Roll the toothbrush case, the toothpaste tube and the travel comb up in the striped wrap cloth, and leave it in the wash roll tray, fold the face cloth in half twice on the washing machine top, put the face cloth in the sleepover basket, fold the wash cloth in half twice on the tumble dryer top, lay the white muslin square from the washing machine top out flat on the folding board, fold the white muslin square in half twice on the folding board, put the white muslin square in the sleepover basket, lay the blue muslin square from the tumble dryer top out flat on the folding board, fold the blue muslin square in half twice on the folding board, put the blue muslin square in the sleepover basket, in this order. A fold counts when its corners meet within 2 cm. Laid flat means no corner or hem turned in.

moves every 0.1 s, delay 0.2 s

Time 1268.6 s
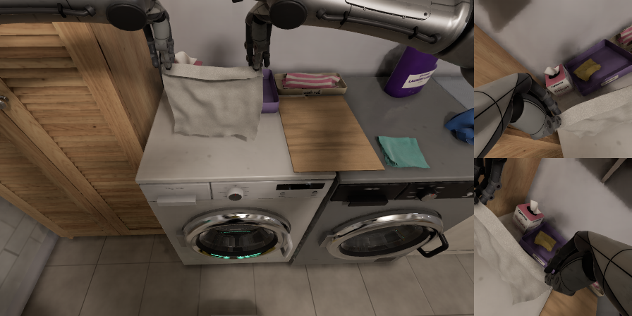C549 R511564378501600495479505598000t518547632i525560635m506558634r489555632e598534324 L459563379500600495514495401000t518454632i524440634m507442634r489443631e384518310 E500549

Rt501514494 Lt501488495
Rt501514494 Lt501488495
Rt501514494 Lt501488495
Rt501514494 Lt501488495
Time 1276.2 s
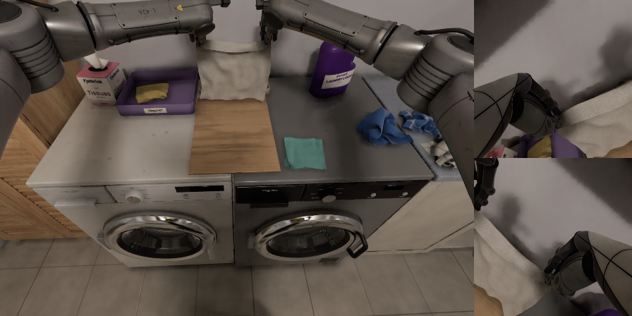C549 R524574437496598521482479596000t518547633i525560635m506558634r489555632e582545330 L472574436497598520512521403000t518454632i524440634m507442634r489444631e419534331 E500549

R499509485497500500500t501514494 L499509485497500499500t501488495e494501498
R500508484497500500500t501514494 L500508484497500500500t501488495
R501508484497500499500t501514494 L500507484497500500500t501488495
R501509485497500499500t501514494 L500509485497500499500t501488495
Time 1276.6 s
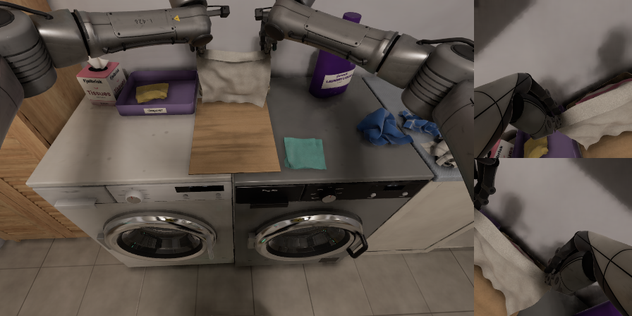C549 R524580432497598517482482597000t518547633i525560635m506558634r489555632e585548329 L472579431498599517512517402000t518454632i524440634m507442634r489444631e416536330 E500549

R499509485t501514494 L500509485497500499500t501488495
R499508485497500500500t501514494 L499509485497500500500t501488495
R500508485497500500500t501514494 L500508484497500500500t501488495
R501508484497500499500t501514494e504500499 L500508484497500500500t501488495
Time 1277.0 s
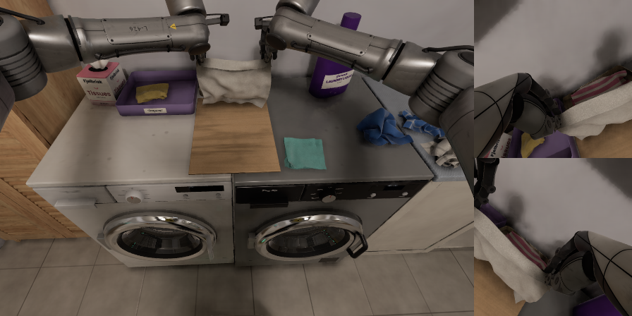C549 R524584426498599514482486597000t518547633i525560635m506558634r489555632e589550328 L472583425499599513512514402000t518454632i524440634m507442634r489444631e412536329 E500549

R500507483497500499500t501514494 L501508484497500500500t501488495
R499505484497500500500t501514494 L500507485497500500500t501488495
R500507484497500500500t501514494 L500506485497500499500t501488495
R500507484497500499500t501514494 L500507484496500499500t501488495
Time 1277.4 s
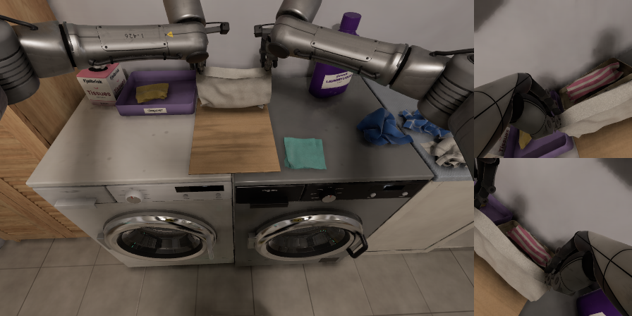C549 R524587419499599510483490598000t518547633i525560635m506558634r489555632e593551327 L472587419499600510512510401000t518454632i524440634m507442634r489444631e409538328 E500549

R500507484496500499500t501514494 L500507484t501488495
R500507484t501514494 L500507484497500500500t501488495e496500498
R500507484497499500500t501514494 L500507484497500500500t501488495
R500507484497499499500t501514494 L500506484497500500500t501488495
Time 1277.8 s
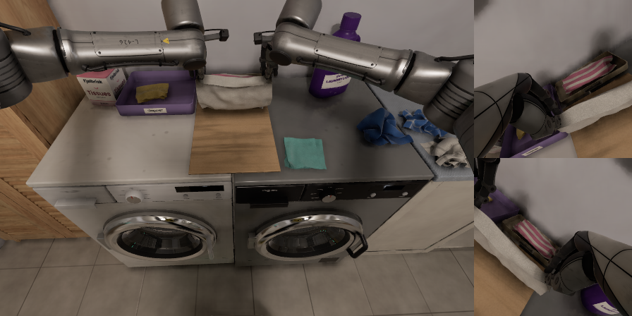C549 R524591413499600505483495598000t518547633i525560635m506558634r489555632e595552326 L472591413500600506512506401000t518454632i524440634m507442634r489444631e405539327 E500549

R500507484497500499500t501514494 L500507484497500500500t501488495
R500507484497500500500t501514494 L500507485497500500500t501488495
R500505489498500500500t501514494 L500504490497500500500t501488495
Rt501514494 L500501495t501488495
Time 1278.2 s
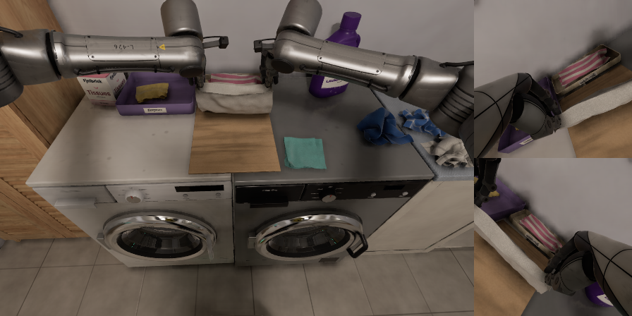C549 R524594406500600502482498598000t518547633i525560635m506558634r489555632e598553325 L472594406500600501512501401000t518454632i524440635m507442634r489444631e403538326 E500549

Rt501514494 Lt501488495i499510497
R500499499499500500500t501514494 Lt501488495
Rt501514494 Lt501487495r500501500
Rt501514494 Lt501487495m500503499
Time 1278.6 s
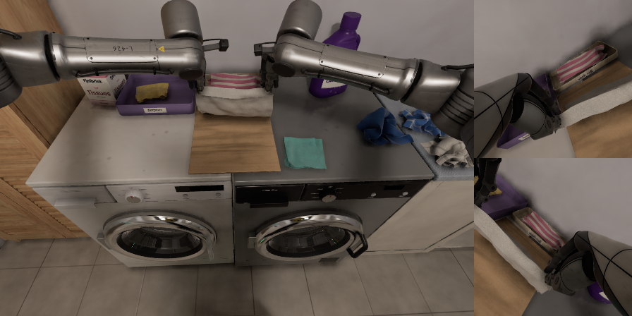C549 R524595405500600500482500598000t518547633i525560635m506558634r489555632e599554324 L472595405500600499512499401000t518454632i525440635m507442634r489444631e402539325 E500549

Rt501514494 Lt501487495
Rt501514494 Lt501487495i498510496m500504499
Rt501514494 Lt501487495
Rt501514494 L499498499t501486495r500501500
Rt501514494 Lt501486494
Rt501514494 Lt501486494i498511496
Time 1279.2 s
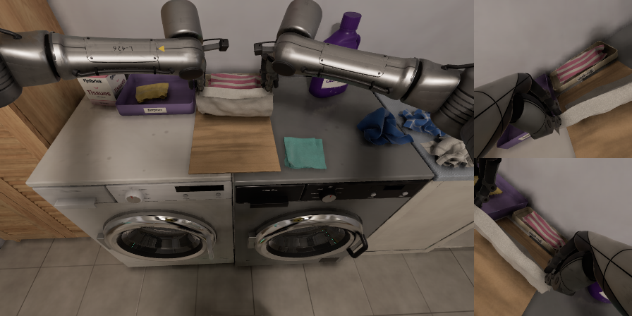C549 R524595405500600500482500598000t518547633i525560635m506558634r489555632e599554324 L472595405500600499512499401000t518454632i525440635m507442634r489444631e402538325 E500549

Rt501514494 Lt501486494m499505498
Rt501514494 Lt501486494
Rt501514494 Lt501486494
Rt501514494 Lt501486494
Rt501514494 Lt501486494
Rt501514494 Lt501486494
Rt501514494 Lt501486494
Rt501514494 Lt501486494
R499500496t501514494 L500501496t501486494
R498504491499500499500t501514494 L499505490499500499500t501486494
R497508487498500499500t501514494 L497508486498500499500t501486494
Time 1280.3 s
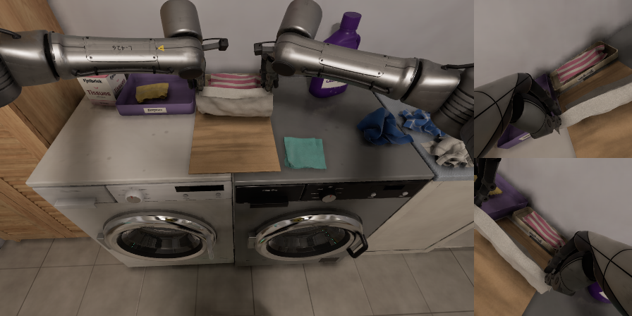C549 R524595405500600500482500598000t518547633i525560635m506558634r489555632e599554324 L472594405500600499512499401000t518453632i524440635m506443634r489445631e402538325 E500549

R497509485497500500500t501514494 L497509485497501499500t501486494
R497509485497500500500t501514494e500501500 L497509485497501500500t501486494
R497509486497500499500t501514494e499502500 L497509485497500500500t501486494
R497509486497500499500t501514494e500504499 L497509485t501486494
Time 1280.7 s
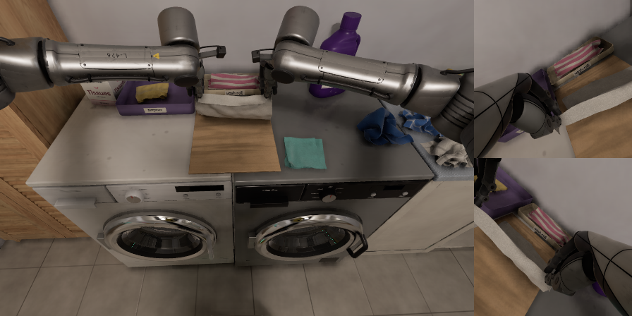C549 R523598400501600497482503598000t518547633i525560635m506558634r489555632e600555324 L471598399501600496512496401000t518453632i524440635m506443634r489445631e399540324 E500549

R497509486497500500500t501514494 L497509485497500499500t501486494
R497509485497500500500t501514494 L497509485497500500500t501486494
R497509485497500499500t501514494 L497509484497500500500t501486494
R498508485497500499500t501514494 L498509485497500500500t501486494
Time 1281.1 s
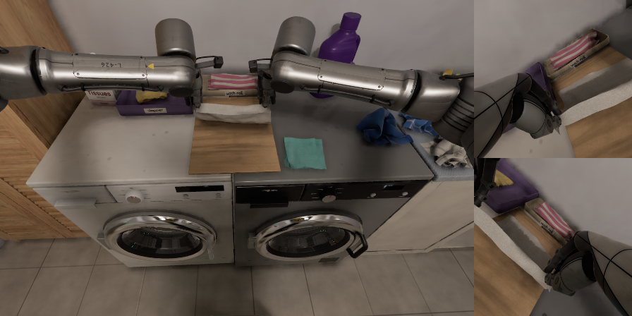C549 R521603394501600493482508598000t518547633i525560635m506558634r489555632e601557323 L470603393502600493512492401000t518453632i524440635m506443634r489445631e396542323 E500549

R498509486497500499500t501514494 L499509486497500499500t501486494e496502498
R499510486497500499500t501514494 L499510486496500499500t501486494
R499511487496500499500t501514494 L499511486496500500500t501486494
R500511488496500500500t501514494 L500511487495500500500t501486494
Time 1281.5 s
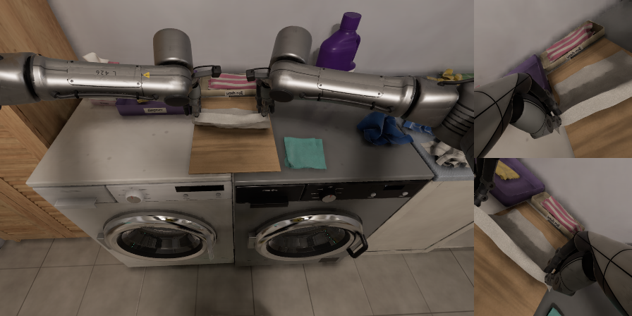C549 R521607388503599488482512598000t518547633i525560635m506558634r489555632e601558323 L469607387502599489512488401000t518453632i524440635m506443634r489445631e394542321 E500549

R501512487495500500500t501514494 L501512487495500499500t501486494
R502511487495500499500t501514494 L501511488495500499500t501486494
R501511487495500499500t501514494 L500511487495500500500t501486494
R500511487496500499500t501514494 L500511487496500500500t501486494
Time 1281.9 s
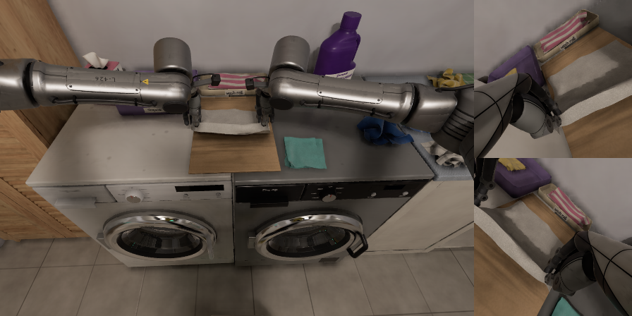C549 R521612383503598482483518597000t518547633i525560635m506558634r489555632e602561322 L469612382503598482512482402000t518453632i524440635m506443634r489445631e393544321 E500549

R500512487496500499500t501514494 L501511487496500499500t501486494
R501512488495500499500t501514494e498503500 L501511487495500499500t501486494
R501511488495500499500t501514494e498502500 L502511488495500499500t501486494
R501511488495500499500t501514495e498503500 L502511488494500500500t501486494
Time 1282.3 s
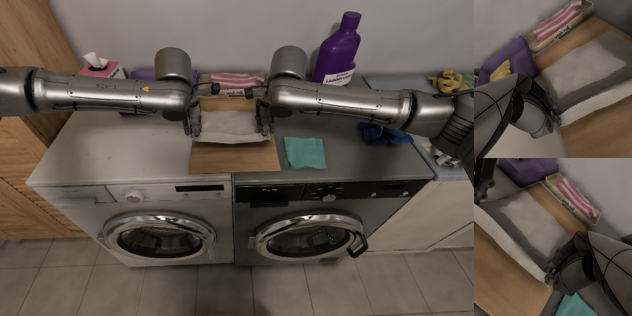C549 R521617377505597476483525595000t518547632i525560635m506558634r489555632e602563321 L469617377504597475511475404000t518453632i524440635m506443634r489445631e392547321 E500549

R502512487494499499500t501514495 L502512487494500500500t501486494
R502511488493499499500t501514494i498488496 L503512487494500499500t501486494
R502511488493500499500t501514494m500496499r500499500 L503512488494500499500t501486494
R502509489495500499500t501514494 L502509490495500499500t501486494
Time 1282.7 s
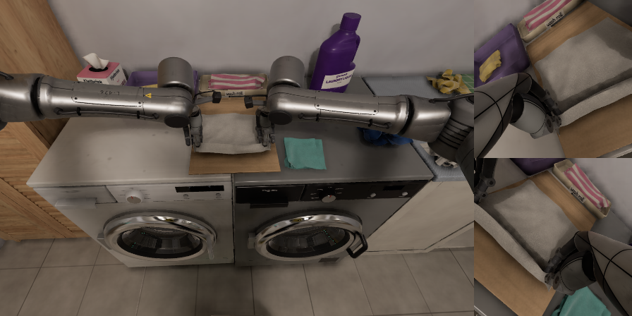C549 R522623372506595468483533593000t518548633i525561636m506558634r489555632e602565321 L470623371504594467511467406000t518453632i524440635m506443634r489445631e392549321 E500549

Rt501515493 L501504494497500500500t501486494
Rt501515494i497488495m500496498r500499500 Lt501486494
Rt501515494 Lt501486494
Rt501515494 Lt501486494
